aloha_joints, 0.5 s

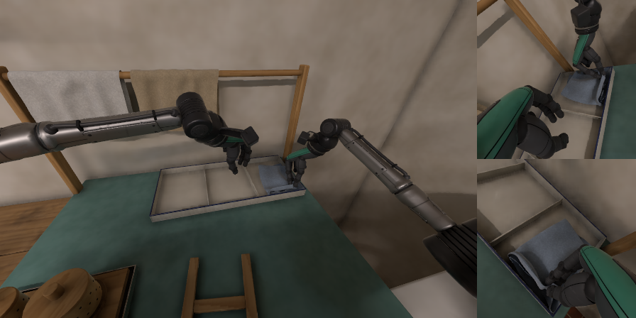R joints 62 41 -38 79 68 -87 1, 579 -247 37, -31 5 -95, 87 42 -26, 0, tips 15 38 126, 25 50 126, 7 49 127, -10 43 56, -22 42 51. L joints 107 29 -92 101 70 -55 42, 540 -52 144, 11 -8 -99, -79 60 -13, 24, tips 15 -27 124, 24 -66 126, 6 -67 126, -10 -40 66, -21 -39 60. Torso joints 241. Base. Head -6 26. Camera 149 -9 423, 83 -9 -55, -10 -100 1
[1.865, 0.515, -1.604, 1.756, 1.228, -0.963, 0.736, 0.25, 0.015, -0.027, 0.124, 0.024, -0.066, 0.126, 0.006, -0.067, 0.126, -0.010, -0.040, 0.066, -0.021, -0.039, 0.060, 1.082, 0.722, -0.656, 1.387, 1.188, -1.527, 0.013, 0.00, 0.015, 0.038, 0.126, 0.025, 0.050, 0.126, 0.007, 0.049, 0.127, -0.010, 0.043, 0.056, -0.022, 0.042, 0.051, 0.241, 0.000, 0.000, 0.000, -0.098, 0.449]

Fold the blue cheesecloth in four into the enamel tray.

[1.864, 0.515, -1.604, 1.756, 1.228, -0.963, 0.736, 0.25, 0.015, -0.027, 0.124, 0.024, -0.066, 0.126, 0.006, -0.066, 0.125, -0.010, -0.040, 0.066, -0.021, -0.039, 0.059, 1.087, 0.715, -0.658, 1.373, 1.184, -1.523, 0.006, 0.00, 0.016, 0.051, 0.122, 0.023, 0.045, 0.124, 0.005, 0.044, 0.124, -0.010, 0.043, 0.056, -0.022, 0.042, 0.052, 0.241, 0.000, 0.000, 0.000, -0.098, 0.450]
